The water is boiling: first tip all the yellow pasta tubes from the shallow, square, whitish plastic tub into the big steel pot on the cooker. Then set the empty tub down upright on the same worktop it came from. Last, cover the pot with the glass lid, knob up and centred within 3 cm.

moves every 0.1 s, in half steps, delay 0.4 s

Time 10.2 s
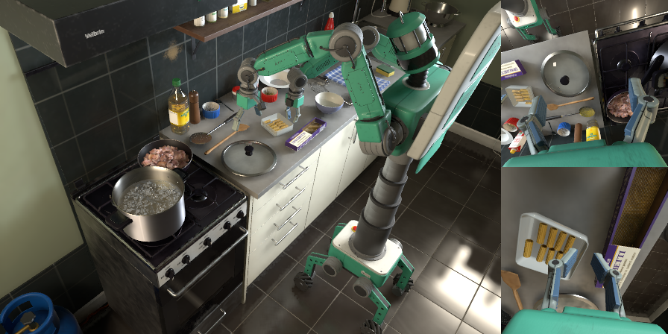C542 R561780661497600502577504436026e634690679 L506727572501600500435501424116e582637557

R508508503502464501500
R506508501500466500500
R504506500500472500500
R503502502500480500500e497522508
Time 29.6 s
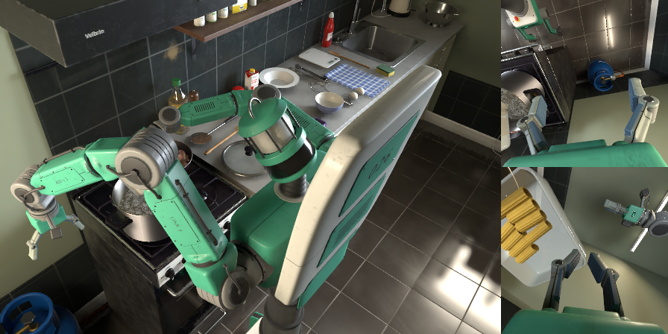C542 R409720500438533429487406468014e523699560 L380727425501600500435501424116e455637410

R517496518485500512500
R518494516485500512500
R520494517487500513500
R520494517487500513500
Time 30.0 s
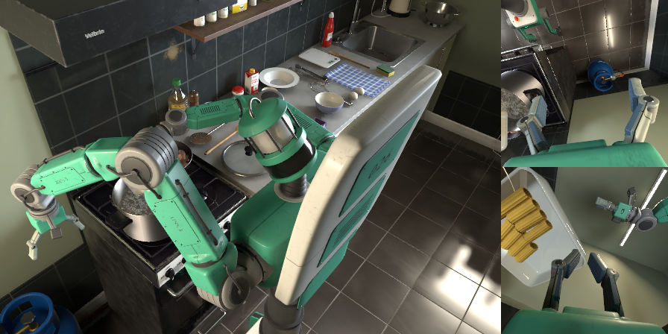C542 R413719503436521427495403476014e527708566 L380727425501600500435501424116e455637409

R522494518485500512500
R520494517485500512500
R522494518485500512500
R521496520485498512500
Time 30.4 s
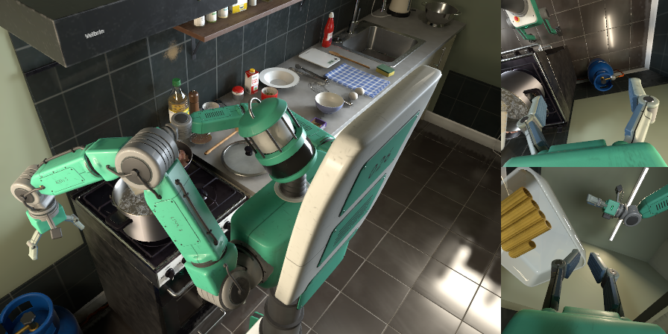C542 R415719507434508425503401486014e530718569 L380727425501600500435501424116e455637409

R521496520487498513500
R519496519487500513500
R521496520485500512500
R521496520485500512500
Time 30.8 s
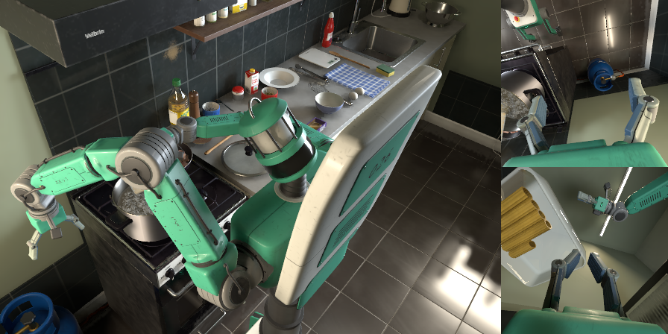C542 R419719510434495425511401496014e534729571 L380727425501600500435501424116e455637409

R521496520485500512500
R521494520485500512500e507550485
R521494520485500512500
R522496518487500513500
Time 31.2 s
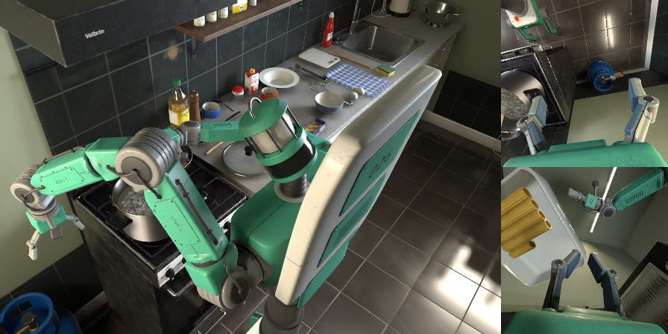C542 R422720514435482426520402506014e537739571 L380727425501600500435501424116e455637409

R521496520487500513500
R521496520485500512500
R522494521485500512500
R522496518488500511500
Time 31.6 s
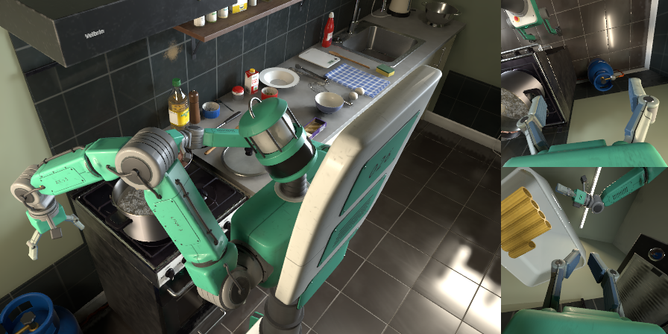C542 R426720519437470428528405516014e540749569 L380727425501600500435501424116e454637409

R518496516489500510500
R514496511491500506500
R509496508494500506500
R507496504
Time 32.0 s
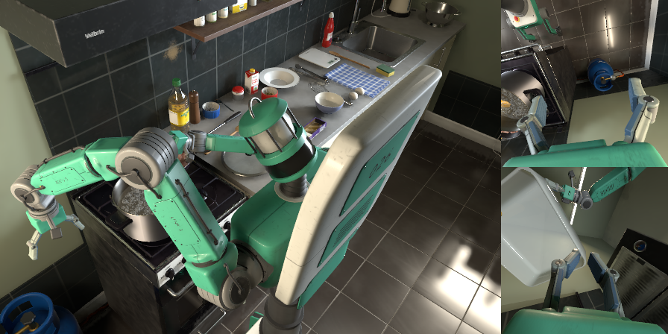C542 R429720523440458432536410525014e542756567 L380727425501600500435501424116e454637409

hold
hold
hold
hold
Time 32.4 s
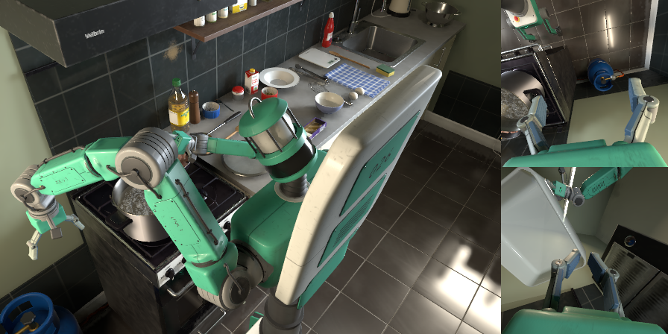C542 R432720526442451435540413530014e543760565 L380727425501600500435501424116e454637409

hold
hold
hold
hold
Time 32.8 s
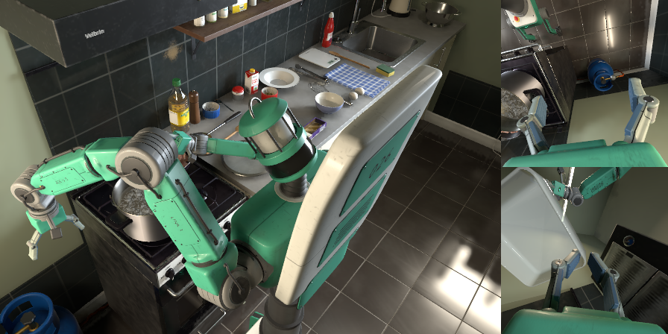C542 R432720526443450435541414530014e543761565 L380727425501600500435501424116e454637409

R502492497505500496500
R501486494512500489500
R501480491520500484500
R501478491525500478500
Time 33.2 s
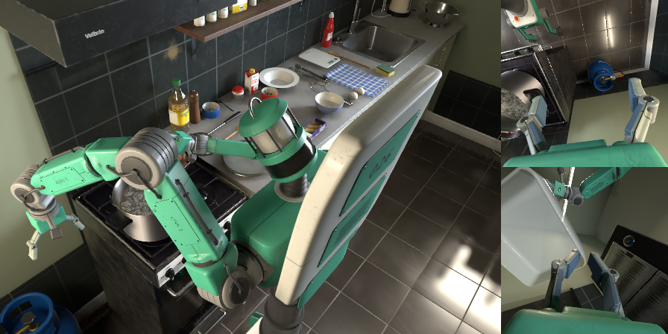C542 R432720526443450435541414530014e543761565 L380727425501600500435501424116e454637409

R503478492528500478500
R504482493529500476500
R504484493529500476500
R505484496529500476500
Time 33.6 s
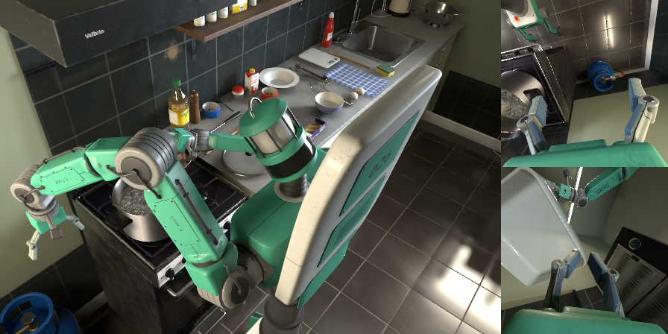C542 R431718525440459431535409524014e544754569 L379727425501600500435501424116e454637409

R507486497529500476500
R510490499528500475500
R510492499528500475500e502404501
R512492500529500476500
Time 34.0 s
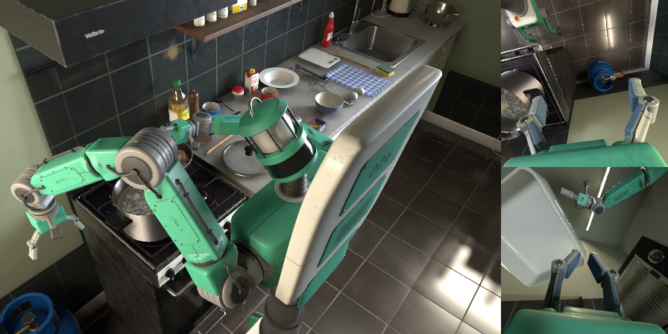C542 R431714523435485426518402504014e546734578 L380727425501600500435501424116e454637409

R512494500529498476500
R512496500528500478500
R512500500528500475500
R513500501528500475500
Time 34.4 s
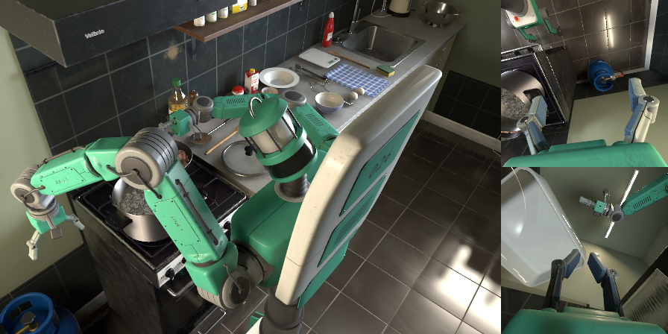C542 R432711523435511425501401484014e548713581 L380727425501600500435501424116e454637409

R516500505529500476500
R517502506529500476500
R517504506529500476500
R517506506528500478500
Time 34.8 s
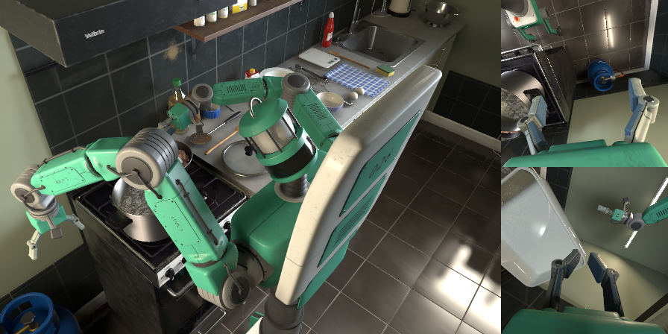C542 R434711523439537430485408465014e548694577 L380727425501600500435501424116e454637409

R517506506528500478500
R519508507529500476500
R519510507528500475500e475464461
R519510507528500475500e473472460
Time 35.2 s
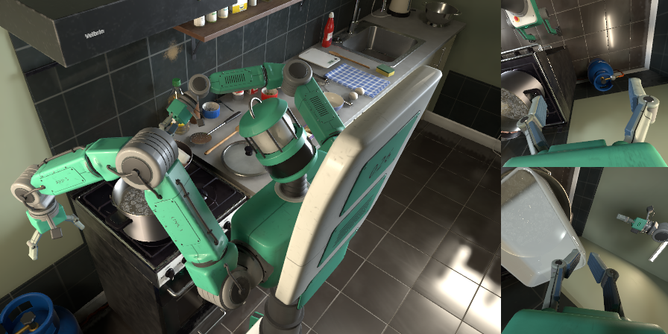C542 R437711524448560440469421447014e547678571 L380727425501600500435501424116e454637409

R518510509528500478500
R520512510529500476500
R518510509529500476500
R519512507528500475500
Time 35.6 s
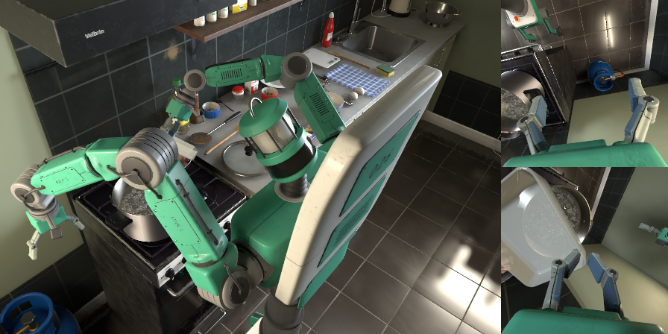C542 R439712525460579454457439433014e544668562 L380727425501600500435501424116e454637409

R520514510527500476500
R519514512528500478500
R519514512529498476500
R518514509528498478500
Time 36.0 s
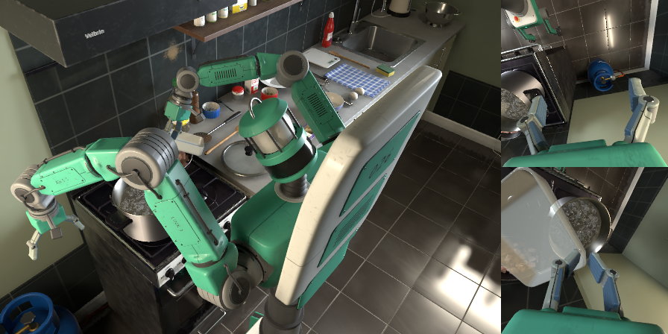C542 R442715527475592472449462423014e540661553 L380727425501600500435501424116e455637409

R515512507523500482500
R511508505516500486500
R508502505510500492500
hold
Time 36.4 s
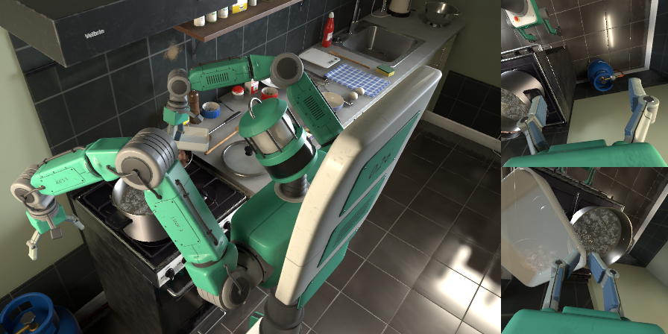C542 R445718528491599491445488418014e534658543 L380727425501600500435501424116e455637409

hold
R504498500
hold
hold
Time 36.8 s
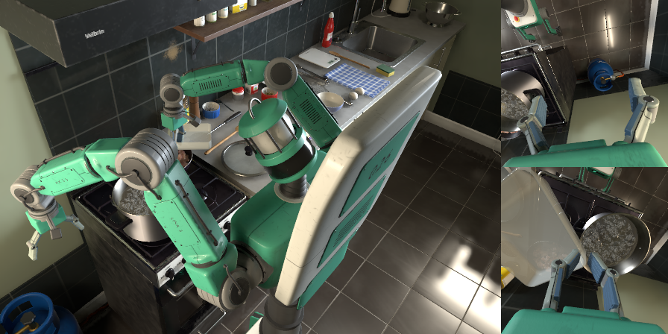C542 R446720529502600503445504417014e530657537 L379728425501600500435501424116e455637410

hold
R504498500
hold
hold
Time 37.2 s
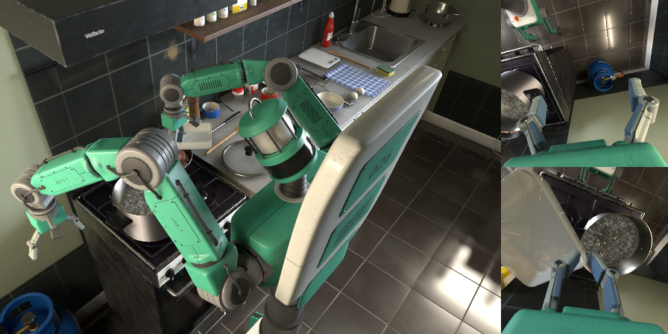C542 R446720529502600504445504417014e530657537 L380727425501600500435501424116e455637410

R514500511500496500500e501508517
R526500523500490500500
R538502538500484500500
R547504549500478500500
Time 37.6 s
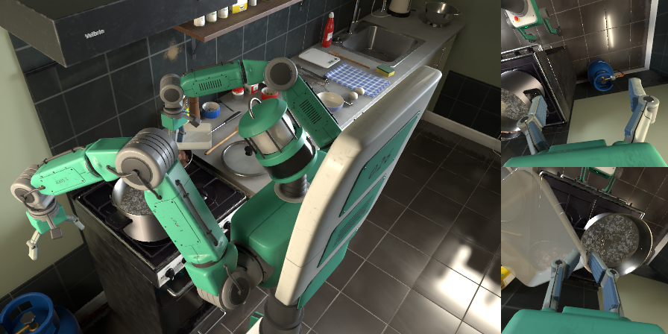C542 R446720529502600504445504417014e530657537 L380727425501600500435501424116e455637410

R561508562498472499500
R569510571498468499500
R574512577500464500500e561512564
R574512577500462500500e562516563
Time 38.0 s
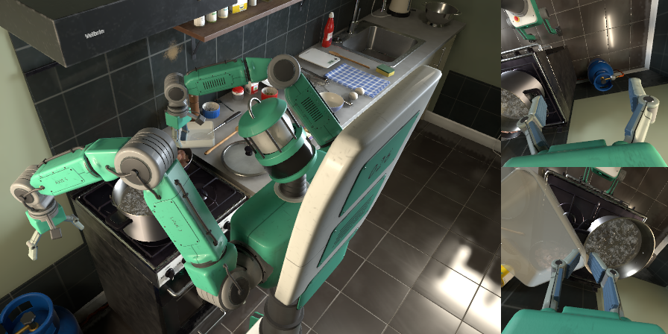C542 R450721534502600504450504413014e534657541 L379728425501600500435501424116e455637410

R573512576500462500500e560520559
R571512575501462498500e557520552
R569514574501462498500e557524548
R568514573500462500500e557526545
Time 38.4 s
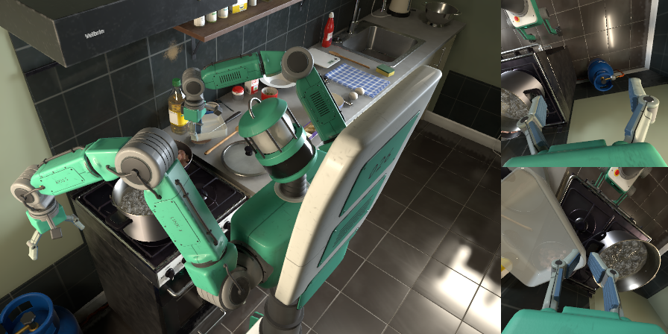C542 R463724548501600504471504404014e546657553 L380727425501600500435501424116e455637410

R568512573500464500500e559528542
R570510572500464500500e559528537
R570512570501462498500e557530533
R567514570501462498500e554534531
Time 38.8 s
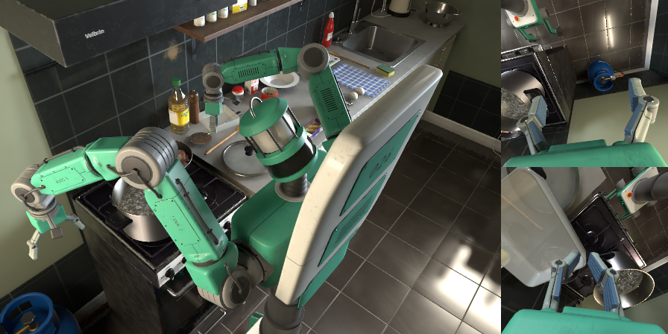C542 R477727564500600504499504400014e560660565 L380727425501600500435501424116e454637409

R564516571501462498500
R564518571500462500500
R562518570502462501500
R565520569502462501500
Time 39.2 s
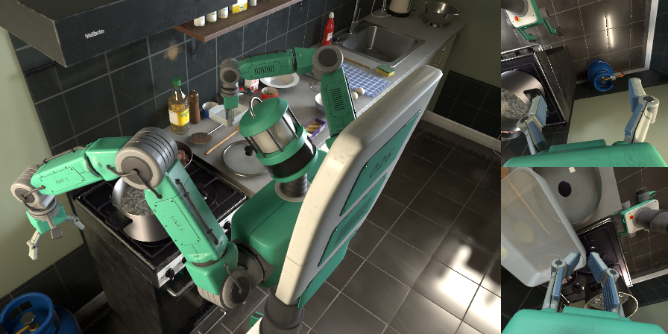C542 R491730580498600503526503403014e574666573 L380727425501600500435501424116e454637409

R565522569500462500500e545540519
R565524569500464500500e543542518
R565526569501464498500e538538514
R567528570503462499500
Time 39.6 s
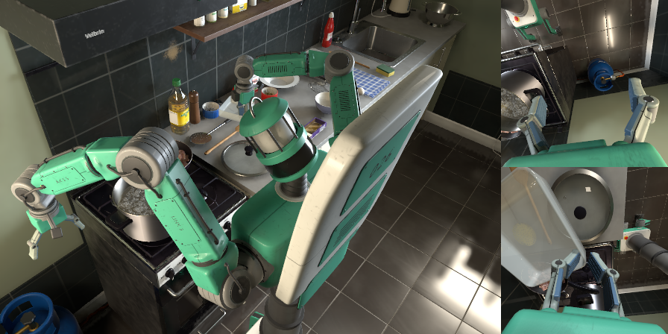C542 R504734595497600502551503414014e586673579 L380727425501600500435501424116e454637409

R568528573502462501500
R568530573500462500500
R566532572501462498500
R562534570503462499500
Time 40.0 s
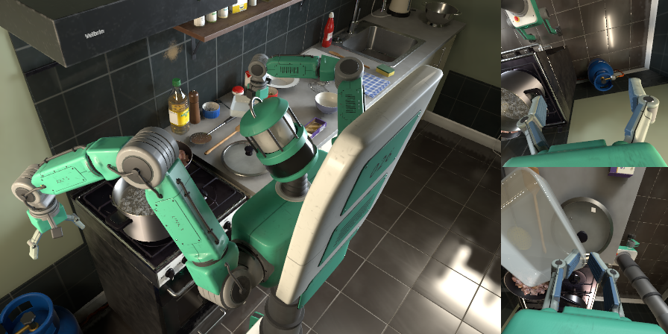C542 R517740610497600501572503431014e597681582 L380727425501600500435501424116e454637409

R564536568502464501500e516538508
R565538566502468501500
R563542565502470501500
R560546566503472499500
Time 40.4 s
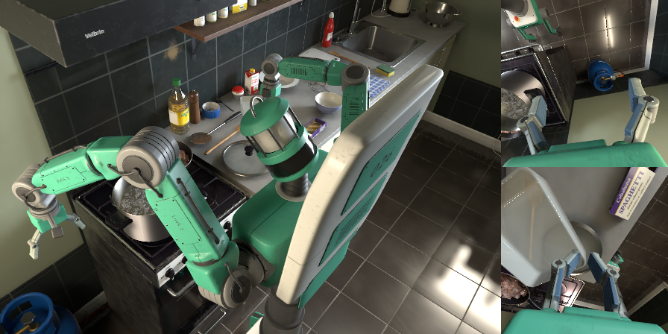C542 R531747627497600500588503454014e604687584 L380727425501600500435501424116e454637409

R555554563503474499500
R553560559503480499500
R547568553502486501500
R541572544
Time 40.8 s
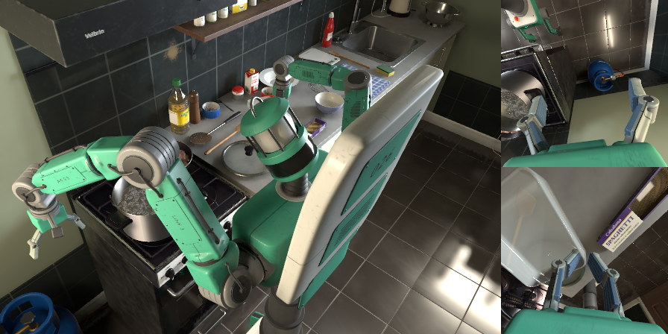C542 R544756642496600499597504476014e607695585 L380727426501600500435500424116e454637409

R529570532
R518562523503500499500
R509548513
R503534502
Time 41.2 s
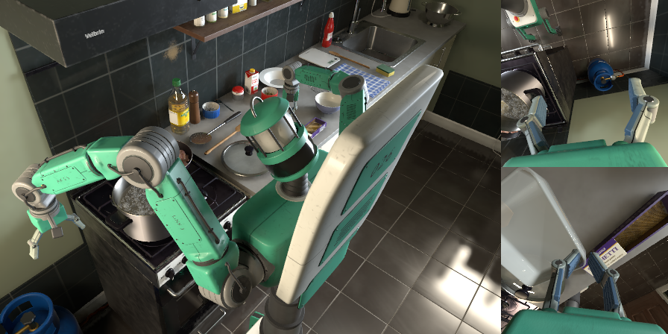C542 R555770655496600499600504491014e605701587 L380727425501600500435500424116e454637409

R502516497
hold
hold
hold
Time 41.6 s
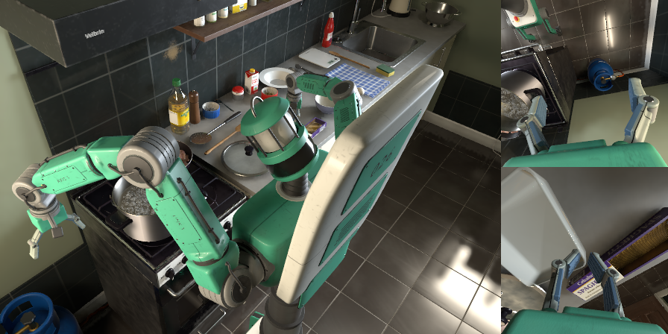C542 R560784661496600499600503492014e599708589 L380727426501600500435500424116e454637409

hold
hold
R499492494
R498492492
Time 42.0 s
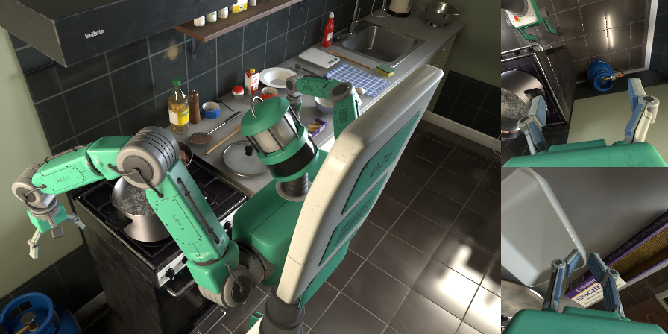C542 R560787661496600500600504492014e599709589 L380727425501600500435500424116e454637409

hold
hold
hold
R499498497
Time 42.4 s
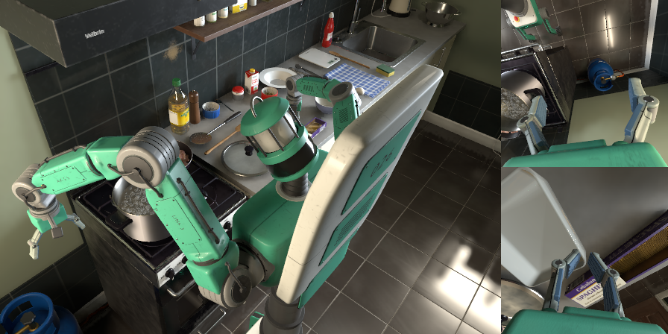C542 R560786661496600499600504492014e599709589 L380727425501600500435500424116e454637409

R499502497e493514500
R500508496
R503512495
R500512496
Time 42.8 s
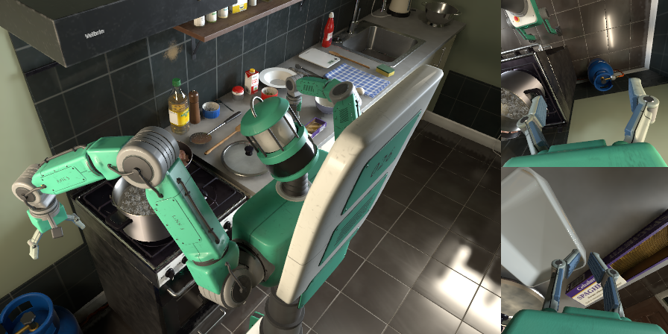C542 R560786661496600499600504492014e599709589 L380727425501600500435500424116e454637409

R500512496
R500508496
R499504497
hold
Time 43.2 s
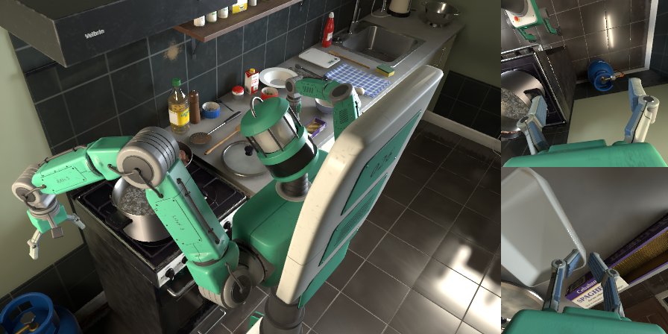C542 R560789661496600499600504492014e599711589 L380727425501600500435500424116e454637409

hold
R500496496
hold
hold
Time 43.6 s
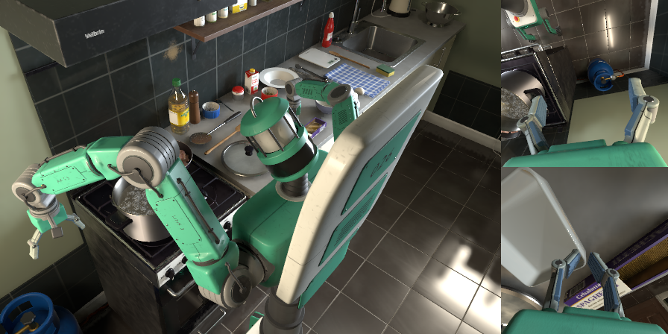C542 R560791661496600499600504492014e598712589 L380727425501600500435500424116e454637409

hold
R500494496500500500515
hold
hold
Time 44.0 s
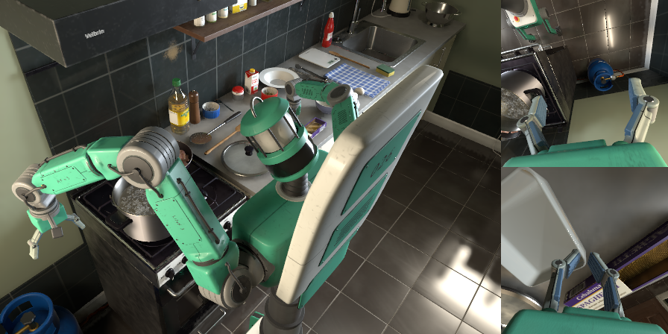C542 R560792661496600499600504492014e598712589 L380727425501600500435500424116e454637409

hold
hold
hold
R500496496
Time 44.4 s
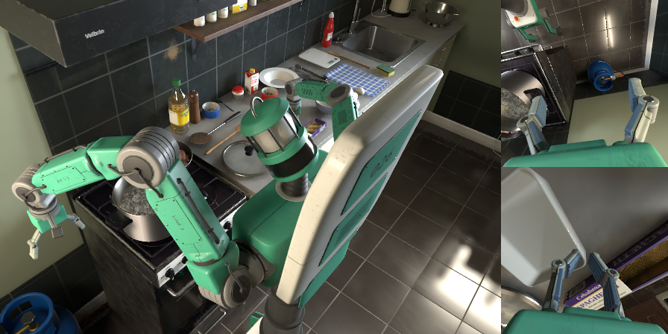C542 R560792661496600499600504492014e598712589 L380727425501600500435500424116e454637409

hold
hold
R500482496500500500536
R500468496
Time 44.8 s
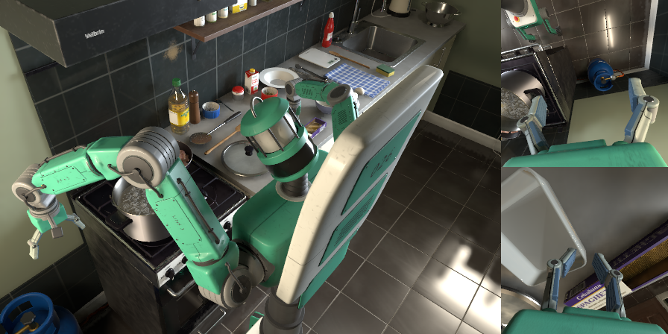C542 R559792661496600499600504492029e598712589 L380727425501600500435500424116e454637409

R499450494
R495440490
R486428477
R477424465500502500500
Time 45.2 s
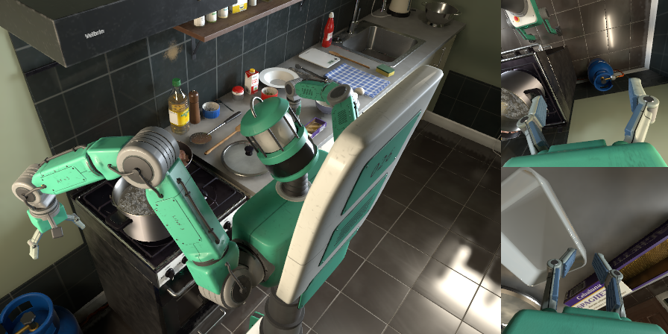C542 R559791661496600499600504492029e598712589 L380727426501600500435500424116e454637409

R466430453500510500500
R457444445500518500500e509476496
R448460439500524500500e505482496
R444472434498528499500e498484496
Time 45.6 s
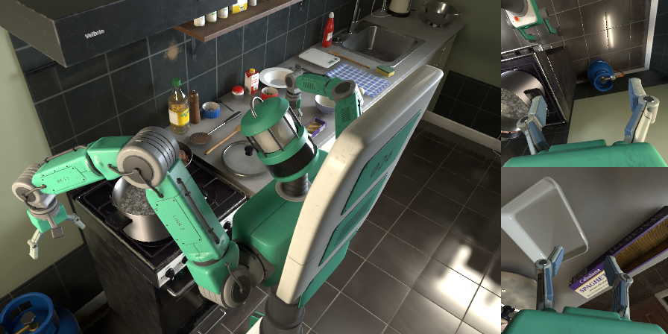C542 R558780659496600499600504492065e601706588 L380727426501600500435500424116e454637409

R442480431498528499500
R439484428500526500500
R440486427499526502500
R440488430499526502500
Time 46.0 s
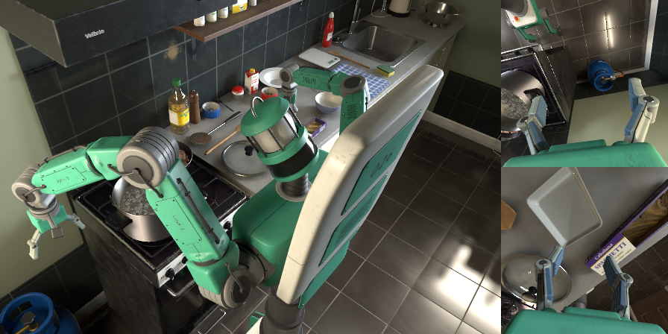C542 R549768649496600501598504481065e606699586 L380727425501600500435500424116e454637409

R440494430499524502500e473488502
R439498428500522500500e467492503
R443502429500520500500e463488503
R443504429500518500500e458488502
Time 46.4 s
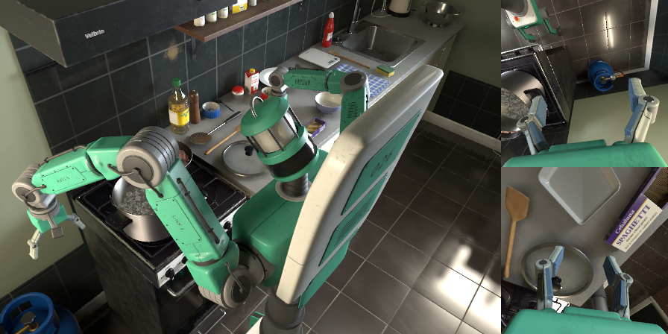C542 R537766635496600501592504462065e605695586 L380727425501600500435500424116e454637409

R445510430499516502500e454488502
R445518433499514502500e450492501
R455522444e454498502
R467526455
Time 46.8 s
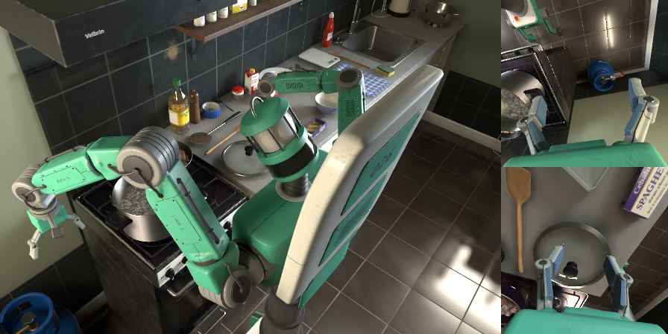C542 R524766620496600502585504447065e600692586 L380727425501600500435500424116e454637409

R479526473
R492524483
R498514492
hold
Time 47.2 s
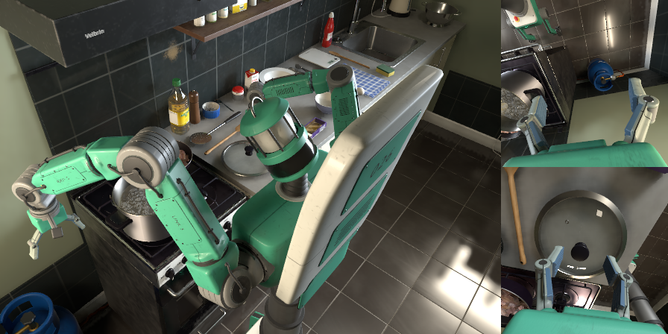C542 R513770607497600502579504439065e591690586 L380727425501600500435500424116e454637409

hold
hold
hold
hold
